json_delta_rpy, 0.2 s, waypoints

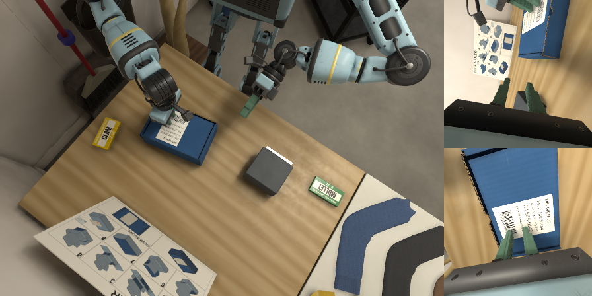R 528 -52 896, 1 0 -100, 100 1 1, 20. L 440 170 959, 88 -23 -42, -41 10 -91, 33. Base. Camera 803 209 1766, -27 -7 -96, -39 92 4

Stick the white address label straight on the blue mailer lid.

{"right": {"position": {"x": 32.6, "y": 0.9, "z": 2.0}, "rotation": {"roll": 0.0, "pitch": -2.0, "yaw": 0.0}}, "left": {"position": {"x": -0.1, "y": 0.1, "z": -0.4}}, "base": {"forward": -0.1, "left": -0.1, "turn_left": 0.0}}
